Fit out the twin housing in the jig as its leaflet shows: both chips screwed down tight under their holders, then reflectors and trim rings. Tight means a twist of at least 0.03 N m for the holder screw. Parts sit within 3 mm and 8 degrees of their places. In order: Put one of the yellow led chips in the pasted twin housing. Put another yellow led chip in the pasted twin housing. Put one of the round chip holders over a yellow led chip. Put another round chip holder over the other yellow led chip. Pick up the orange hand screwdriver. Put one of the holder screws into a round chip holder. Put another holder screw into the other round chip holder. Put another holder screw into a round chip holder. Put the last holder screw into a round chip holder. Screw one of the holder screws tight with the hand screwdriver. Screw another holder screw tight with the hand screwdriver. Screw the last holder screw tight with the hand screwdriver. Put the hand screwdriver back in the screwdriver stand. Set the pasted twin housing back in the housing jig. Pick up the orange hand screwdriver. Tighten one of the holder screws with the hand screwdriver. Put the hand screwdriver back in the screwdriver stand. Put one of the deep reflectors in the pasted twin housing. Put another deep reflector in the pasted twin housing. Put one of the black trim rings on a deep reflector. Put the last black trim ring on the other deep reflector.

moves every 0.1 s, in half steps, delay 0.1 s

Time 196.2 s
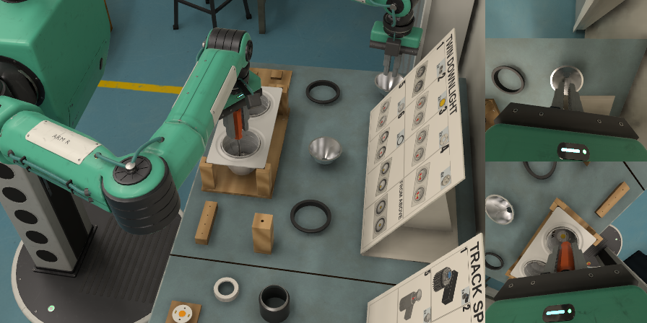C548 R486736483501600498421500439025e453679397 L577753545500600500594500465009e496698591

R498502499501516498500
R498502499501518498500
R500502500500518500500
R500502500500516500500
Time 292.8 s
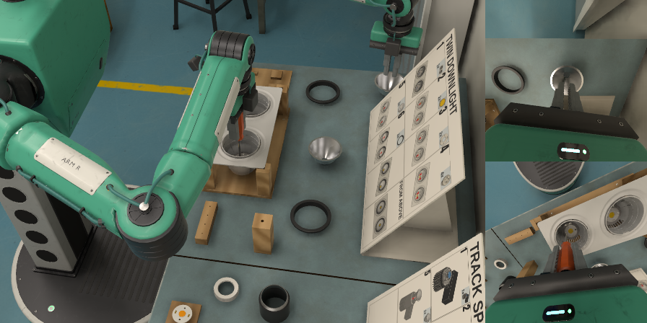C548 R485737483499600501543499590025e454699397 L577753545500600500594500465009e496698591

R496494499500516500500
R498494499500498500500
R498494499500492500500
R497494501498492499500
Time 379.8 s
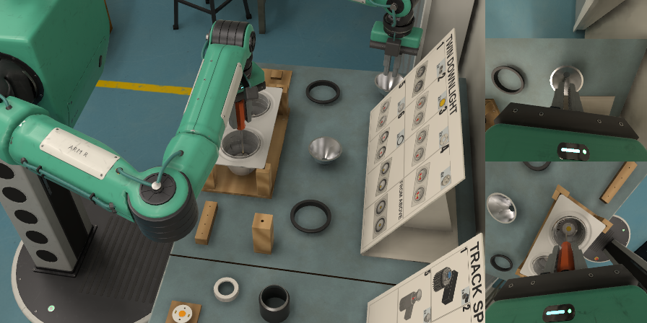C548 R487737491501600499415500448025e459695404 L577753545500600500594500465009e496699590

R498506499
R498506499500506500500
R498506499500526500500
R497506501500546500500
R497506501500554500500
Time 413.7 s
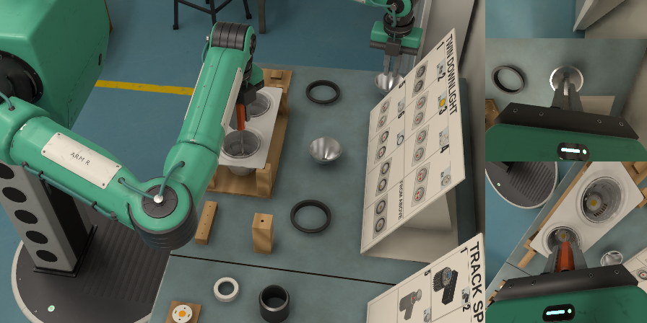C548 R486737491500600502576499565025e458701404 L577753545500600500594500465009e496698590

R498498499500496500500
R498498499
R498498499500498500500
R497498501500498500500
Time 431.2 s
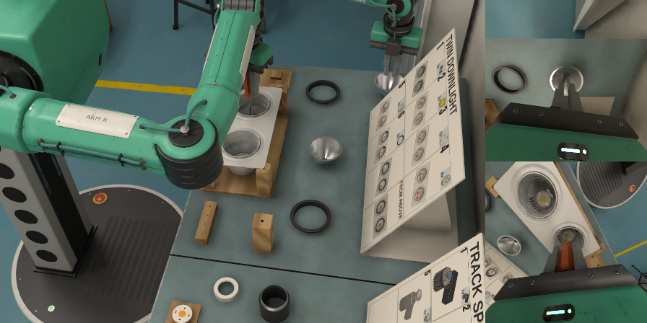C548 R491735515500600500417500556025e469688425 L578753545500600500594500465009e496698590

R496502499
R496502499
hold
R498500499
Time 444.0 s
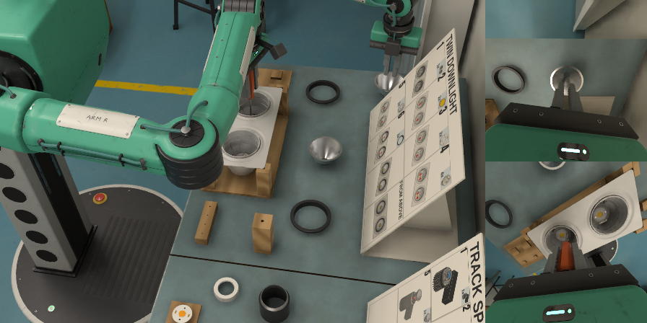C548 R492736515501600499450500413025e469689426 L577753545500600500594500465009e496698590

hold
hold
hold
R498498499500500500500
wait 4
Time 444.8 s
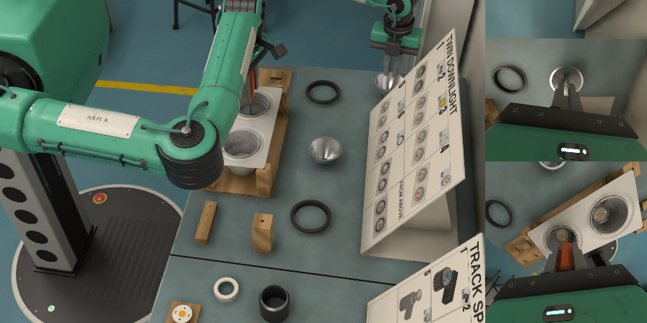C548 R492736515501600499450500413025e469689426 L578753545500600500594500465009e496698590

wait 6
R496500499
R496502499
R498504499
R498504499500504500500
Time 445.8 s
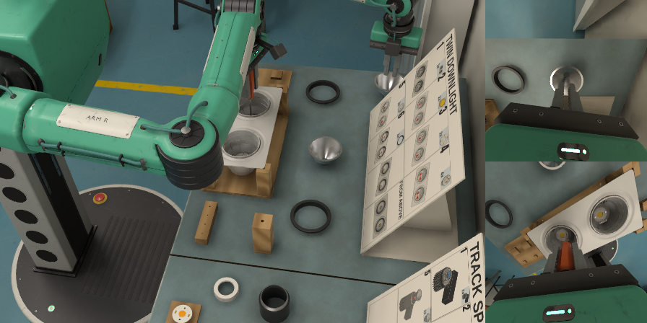C548 R492736515501600499450500413025e469689426 L577753545500600500594500465009e496698590

R498502499500510500500
R498502499500514500500
R496502499500516500500
R496502499500518500500
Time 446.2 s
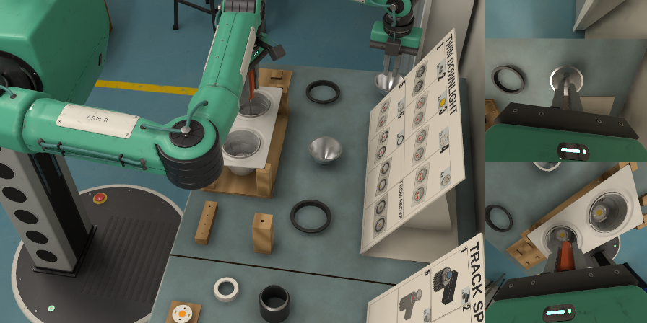C548 R492736515501600499444500417025e469689426 L577753545500600500594500465009e496698590

R496502499500518500500
R500502500499516502500
R500502500499516502500
R496502499500518500500
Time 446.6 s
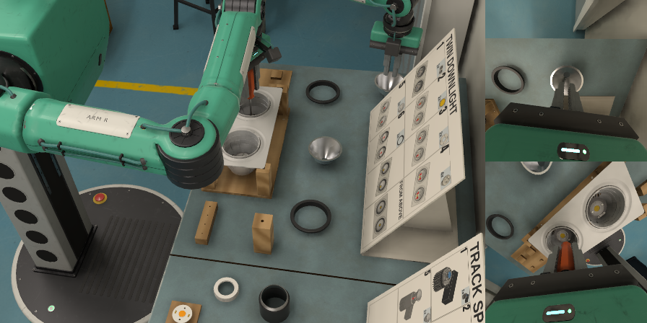C548 R492736515500600499434499425025e469689426 L577753545500600500594500465009e496698590

R496502499501516498500
R498502499500516500500
R496502500500518500500
R497502501500518500500
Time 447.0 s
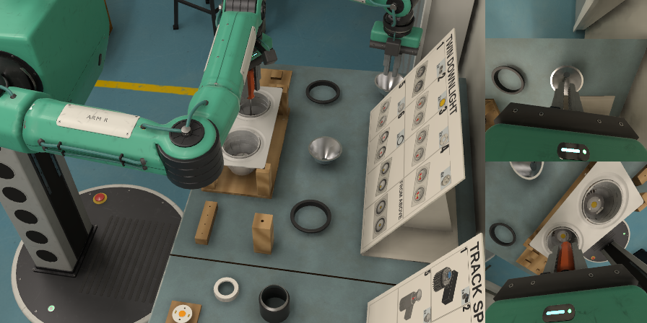C548 R492736515500600499425499434025e469689426 L577753545500600500594500465009e496698590

R498502499502516501500
R496502499502516501500
R497502501500516500500
R496502500500516500500
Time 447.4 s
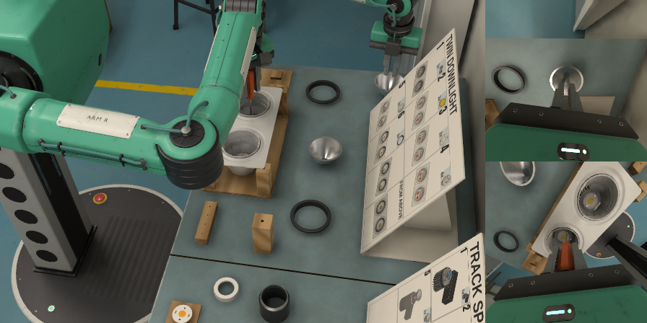C548 R492736515501600499418500443025e469689426 L577753545500600500594500465009e496698590

R496502499502518501500
R498502499502518501500
R496502500500516500500
R497502501500516500500
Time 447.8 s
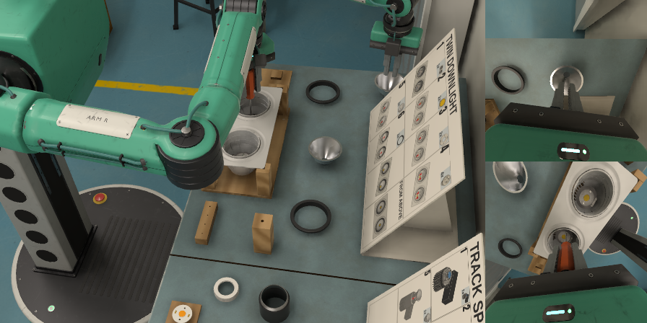C548 R492736515500600499411499454025e469689426 L577753545500600500594500465009e496698590

R497502501500516500500
R498502499502516501500
R498502499502516501500
R498502499502518501500
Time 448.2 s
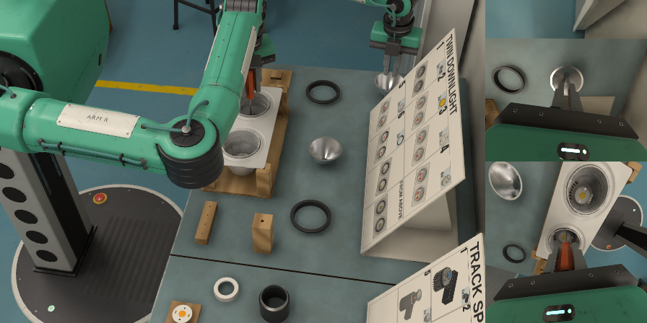C548 R492736515500600499406499465025e469689426 L577753545500600500594500465009e496698590

R497502501500518500500
R497502501500518500500
R497502501500516500500
R496502500501516498500
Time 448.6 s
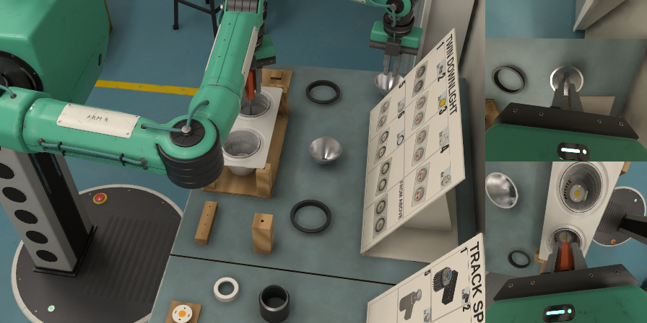C548 R492736515499600498403499477025e469689426 L577753545500600500594500465009e496698590

R496502500501516498500
R498502499502518501500
R498502499502518501500
R497502501500516500500
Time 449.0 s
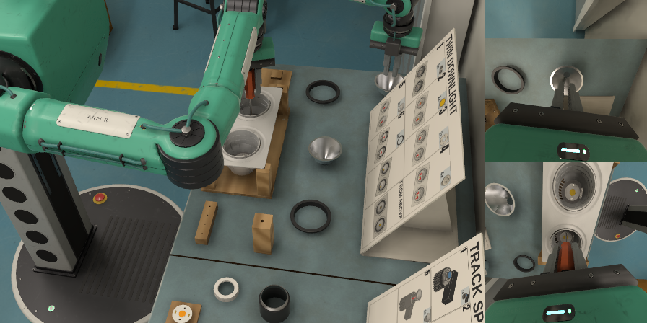C548 R492736515499600499401499489025e469689426 L577753545500600500594500465009e496698590

R497502501500516500500
R497502501500516500500
R496502499503516499500
R496502499503516499500
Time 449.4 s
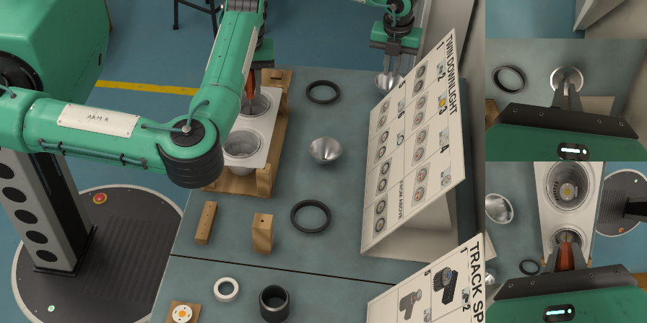C548 R492736515499600498400499500025e469689426 L577753545500600500594500465009e496698590

R497502503500518500500
R497502503500518500500
R497502503500516500500
R497502501502516501500
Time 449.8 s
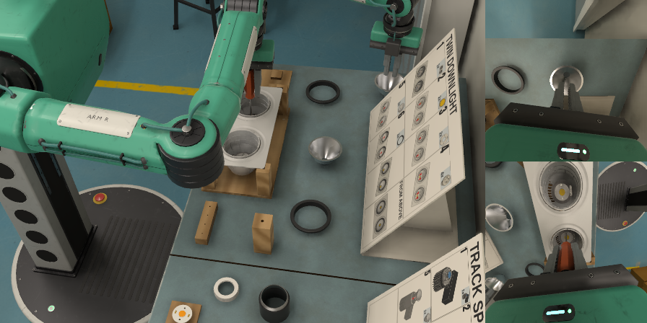C548 R492736515499600498401499513025e469689427 L577753545500600500594500465009e496698590

R496502500503516499500
R496502500503518499500
R497502501502518501500
R497502501502516501500
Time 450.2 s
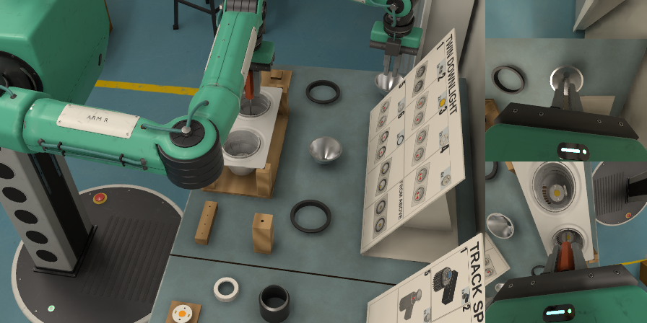C548 R492736515499600498403499525025e469689426 L577753545500600500594500465009e496698590

R497502501502516501500
R497502501502516501500
R497502501502516501500
R495502502501516498500
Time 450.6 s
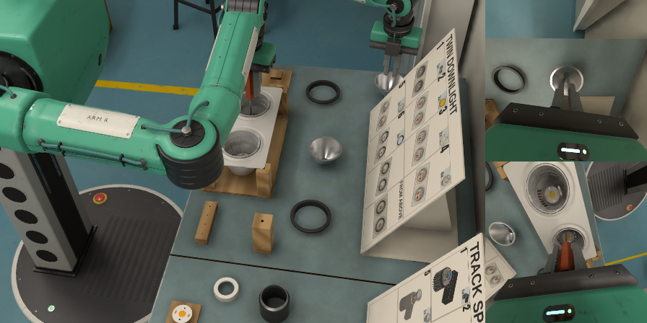C548 R492736515498600499407499536025e469689426 L577753545500600500594500465009e496698590

R495502502501518498500
R497502501502518501500
R497502501502516501500
R497502501502516501500
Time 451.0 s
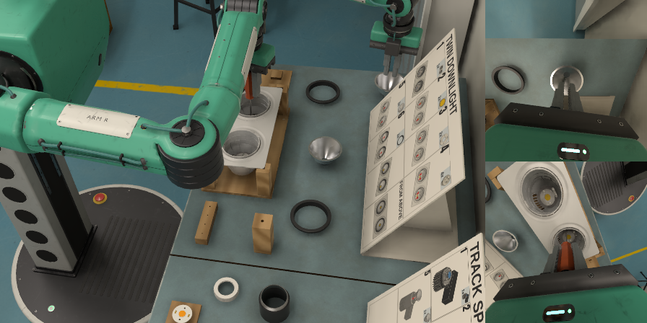C548 R492736515498600498412499548025e469689426 L577753545500600500594500465009e496698590

R499502502502516501500
R499502502502516501500
R497502501503518499500
R497502501503518499500
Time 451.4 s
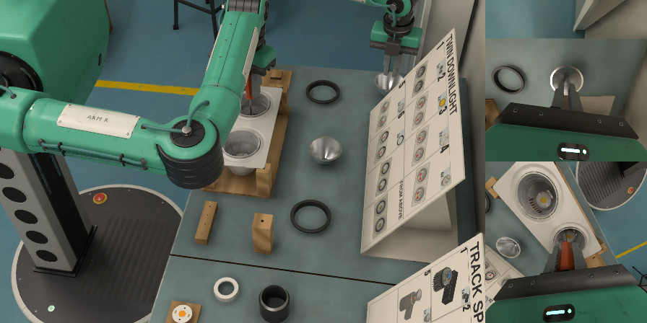C548 R492736515498600498418499558025e469689426 L577753545500600500594500465009e496698590

R497502501503516499500
R497502501503516499500
R497502503501518498500
R499502504500518500500
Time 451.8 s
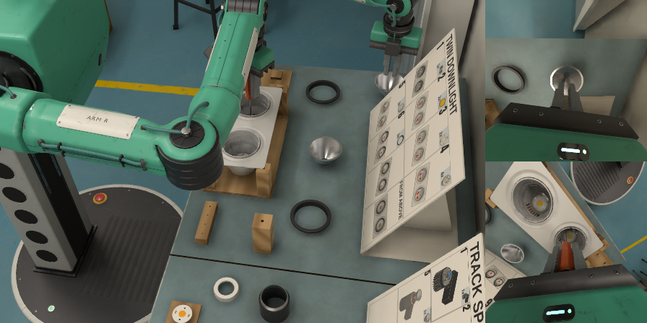C548 R492736515498600499426499568025e469689426 L577753545500600500594500465009e496698590

R498502499502516501500
R496502500503516499500
R498502499503516499500
R500502500502516501500
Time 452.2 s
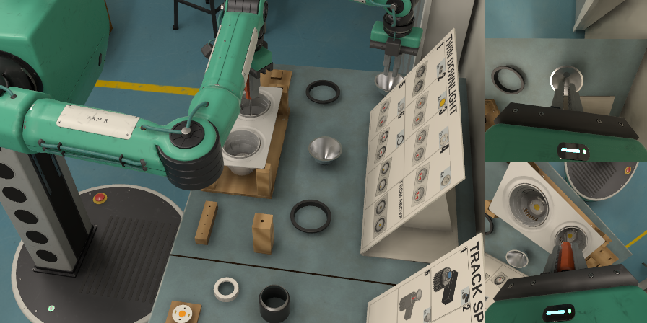C548 R492736515498600499435500576025e469689426 L577753545500600500594500465009e496698590

R500502500502518501500
R497502501501518498500
R497502501501516498500
R497502501501516498500
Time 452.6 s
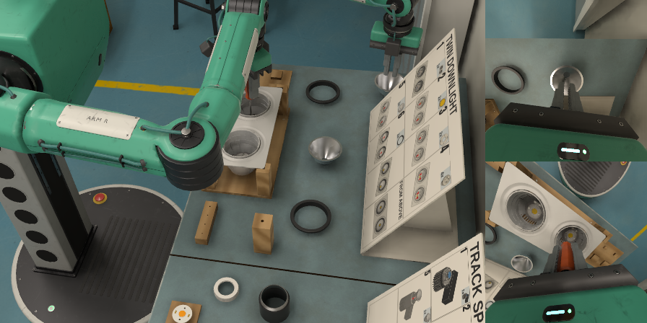C548 R492736515497600499445499583025e469689426 L577753545500600500594500465009e496698590

R497502501501518498500
R498502499503516499500
R500502500502516501500
R499502502500518500500
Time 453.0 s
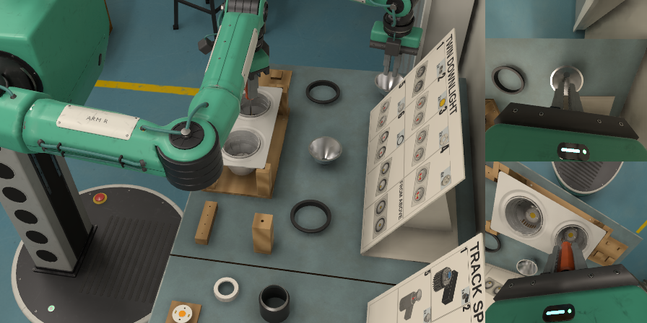C548 R492736515497600500455499589025e469689426 L577753545500600500594500465009e496698590

R497502501501518498500
R497502501501516498500
R498502499503516499500
R498502499503516499500
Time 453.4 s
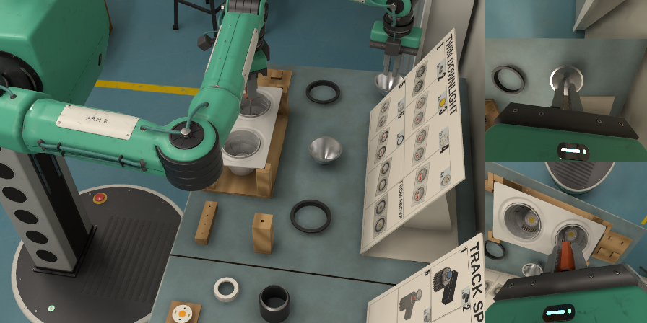C548 R492736515497600500466499594025e469689426 L577753545500600500594500465009e496698590

R497502501501518498500
R499502502500518500500
R499502502500516500500
R497500501501516498500
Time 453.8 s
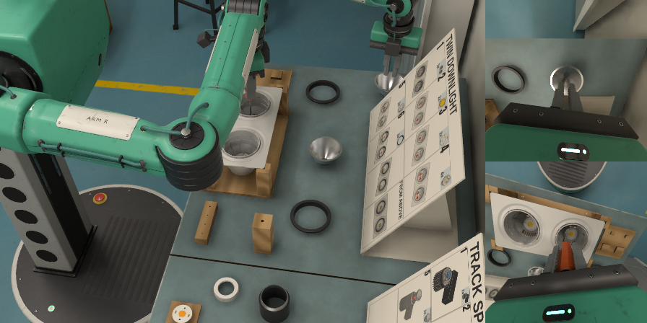C548 R492737515497600500479499598025e469690426 L577753545500600500594500465009e496698590

R496500500501516498500
R496500500501516498500
R499500497502516501500
R498498499500494500500
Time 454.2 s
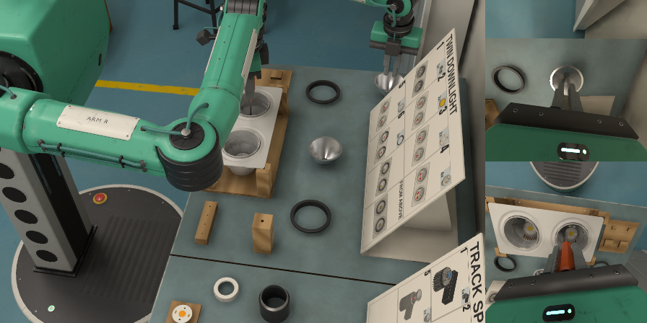C548 R492737515498600500490500599025e469690425 L577753545500600500594500465009e496698590

hold
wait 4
R498502499
hold
R498504499
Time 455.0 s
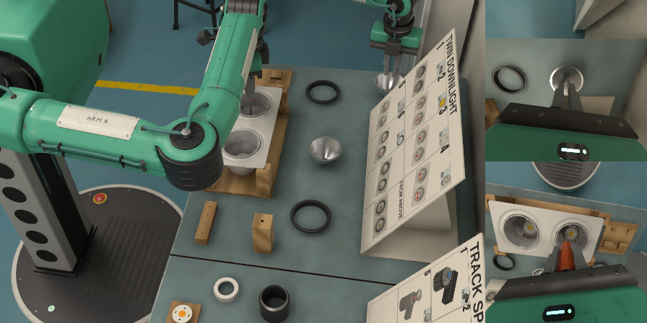C548 R492737515498600500486500599025e469690426 L577753545500600500594500465009e496698590

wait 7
R496502499
R496504499
hold
R498506499
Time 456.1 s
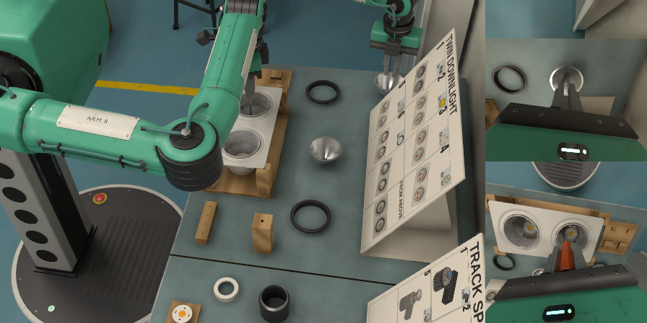C548 R492737515498600500486500599025e469690425 L577753545500600500594500465009e496698590

hold
R498506499500508500500
R498506499500520500500
R498508499500530500500
R498508499500534500500
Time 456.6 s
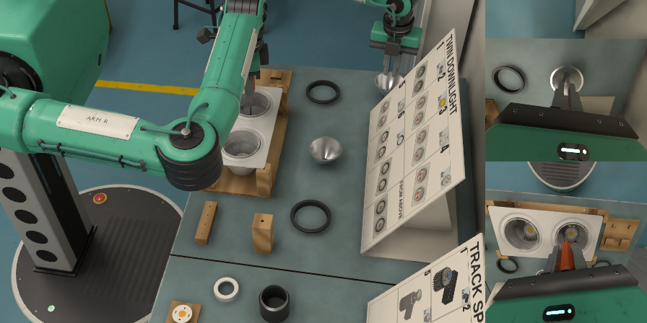C548 R492737515498600500495500600025e469690426 L577753545500600500594500465009e496698590

R498506499500536500500
R498506499500534500500
R498506499500534500500
R498506499500534500500
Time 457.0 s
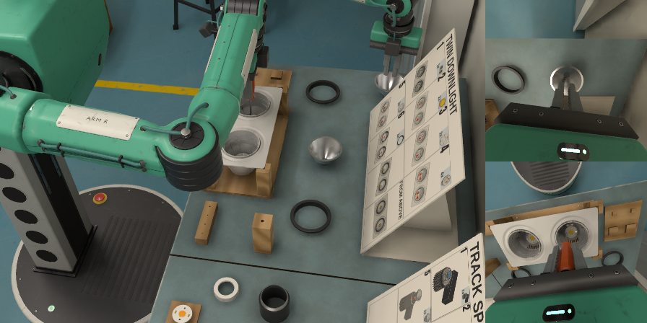C548 R492737515498600500520500598025e469690426 L577753545500600500594500465009e496698590

R498508499500536500500
R498506499500534500500
R498506499500534500500
R496506499501534498500
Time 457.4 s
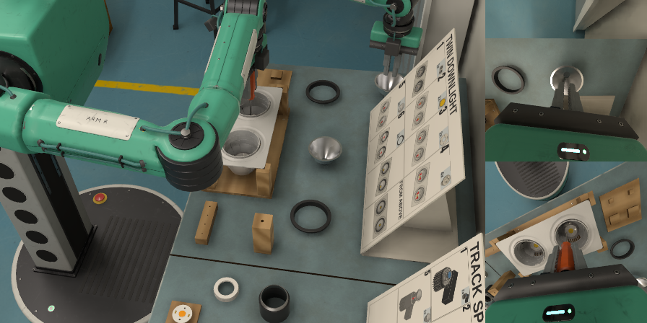C548 R492737515498600501544500590025e469690425 L577753545500600500594500465009e496698590

R496508499501536498500
R499506497502536501500
R499506497502536501500
R498508499500534500500
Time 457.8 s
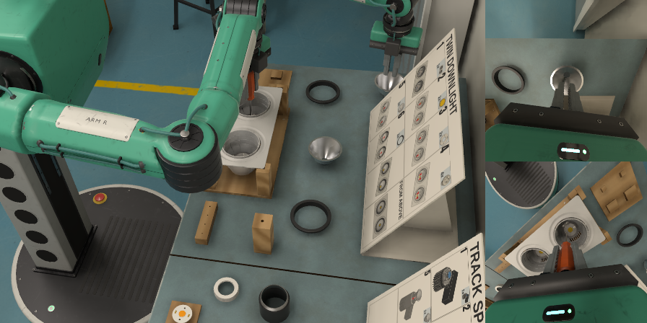C548 R492737515499600502565500576025e469690425 L577753545500600500594500465009e496698590

R497508501498534499500
R498506499500534500500
R498506499500536500500
R498506499500536500500
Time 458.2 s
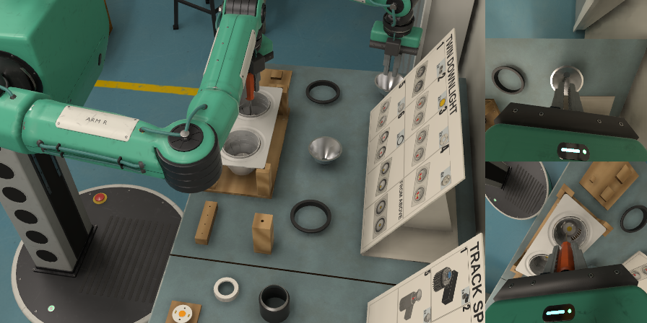C548 R492737515499600502582500557025e468690425 L577753545500600500594500465009e496698590

R498502499500526500500
R496496499500508500500
R496496499500494500500
R498496499500490500500
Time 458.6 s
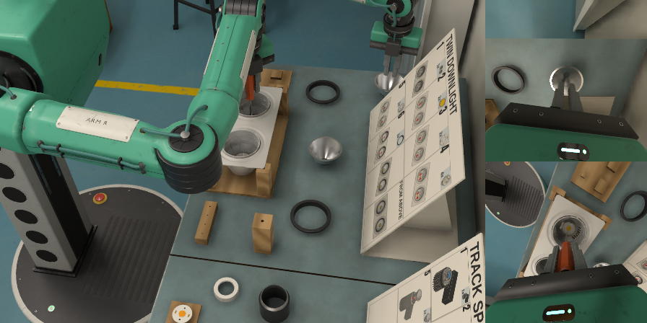C548 R492737515499600502589500546025e468690424 L578753545500600500594500465009e496698590

R498496499500492500500
R498494499
R496492499
R496492499
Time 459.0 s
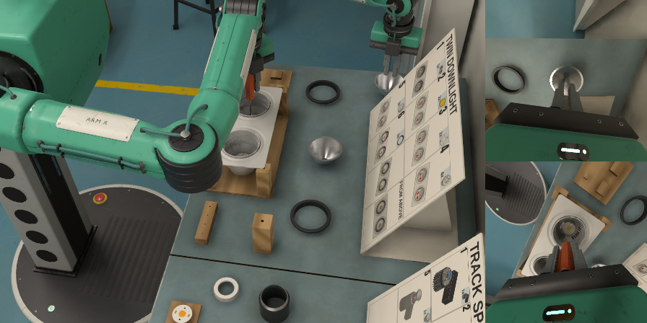C548 R492736515499600502586500550025e468690425 L577753545500600500594500465009e496698590

R498494499
hold
hold
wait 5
R496498500499480497500
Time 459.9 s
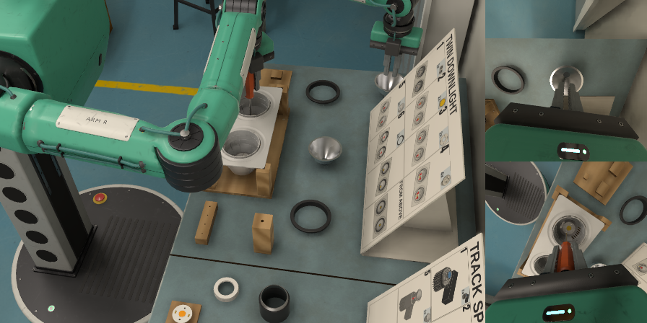C548 R492736515499600502586500550025e468689425 L577753545500600500594500465009e496698590

R496498500499444497500
R496498500498416499500
R497498497500408500500
R499498497500408500500
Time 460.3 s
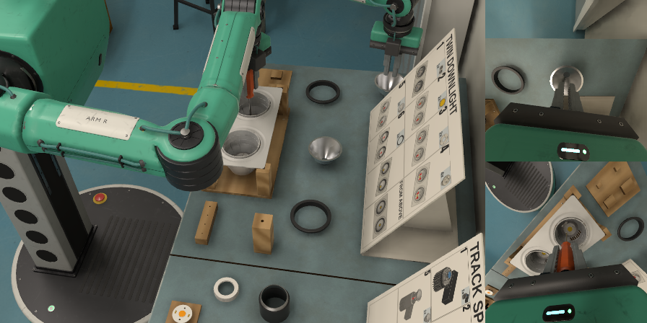C548 R491736515499600501563500577025e469689425 L577753545500600500594500465009e496698590

R499498497500408500500
R498498499500408500500
R498498499500408500500
R498498499500408500500
